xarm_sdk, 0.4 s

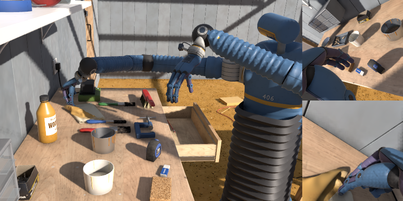R 787 -783 181, 0 0 -100, 43 -90 0, 0, tips 16 28 145, 15 43 143, 6 37 76, -9 36 58. L 742 -139 385, 0 0 -100, -100 0 0, 116, tips 15 27 139, 23 -111 142, 6 -111 142, -10 -112 137. Camera 1622 431 742, -73 -59 -35, -64 77 3
right.set_servo_cartesian([786.9, -783.2, 180.7, 180.0, 0.1, 25.4])
right.set_gripper_position(0)
right.move_thumb(16.0, 28.5, 144.9)
right.move_index(15.3, 43.0, 143.3)
right.move_middle(6.3, 36.5, 76.4)
right.move_ring(-8.9, 35.9, 57.6)
left.set_servo_cartesian([741.5, -138.7, 385.3, 179.8, 0.1, -90.0])
left.set_gripper_position(850)
left.move_thumb(15.2, 26.8, 138.8)
left.move_index(23.0, -110.9, 142.2)
left.move_middle(6.0, -110.9, 142.1)
left.move_ring(-10.5, -111.6, 137.4)

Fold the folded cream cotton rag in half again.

right.set_servo_cartesian([787.1, -783.1, 179.6, 179.8, 0.0, 25.4])
right.set_gripper_position(124)
right.move_thumb(14.8, 15.4, 144.0)
right.move_index(15.0, 67.1, 142.1)
right.move_middle(6.1, 34.6, 80.2)
right.move_ring(-8.8, 33.2, 67.8)
left.set_servo_cartesian([741.0, -138.4, 386.2, 179.9, 0.1, -90.0])
